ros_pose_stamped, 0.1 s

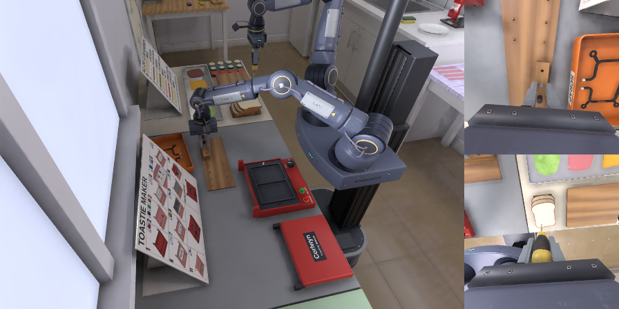R 320 -354 1110, 0 0 -100, 0 -100 0, 29. L 597 -94 875, 0 0 -100, 100 0 0, 18. Base. Camera 662 840 1691, -14 -71 -69, -98 20 -1
right_pose: {position: {x: 0.3196, y: -0.3539, z: 1.1100}, orientation: {x: -1.000, y: 0.001, z: -0.001, w: 0.000}}
right_gripper: {position: 0.0292}
left_pose: {position: {x: 0.5968, y: -0.0940, z: 0.8755}, orientation: {x: -0.707, y: -0.707, z: -0.002, w: 0.001}}
left_gripper: {position: 0.0181}
base: {forward: 0.0000, left: 0.0000, turn_left: 0.000}

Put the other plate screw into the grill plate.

right_pose: {position: {x: 0.3198, y: -0.3539, z: 1.1101}, orientation: {x: -1.000, y: 0.001, z: -0.001, w: 0.000}}
right_gripper: {position: 0.0003}
left_pose: {position: {x: 0.5978, y: -0.0949, z: 0.8736}, orientation: {x: -0.707, y: -0.707, z: -0.002, w: 0.001}}
base: {forward: -0.0001, left: -0.0001, turn_left: 0.000}
